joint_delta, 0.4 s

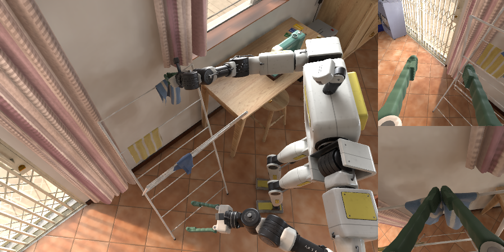R joints 96 0 -51 61 -2 -108 73, 806 -181 1317, 57 -58 -58, -71 -70 0, 1. L joints 127 93 -104 122 -32 -21 102, 605 519 1266, 91 -8 -42, -9 -100 0, 90. Torso joints 538. Camera 554 772 2408, 8 -51 -85, -99 -10 -4

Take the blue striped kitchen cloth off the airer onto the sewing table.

R538494493498495484491499 L500500500500500500500499
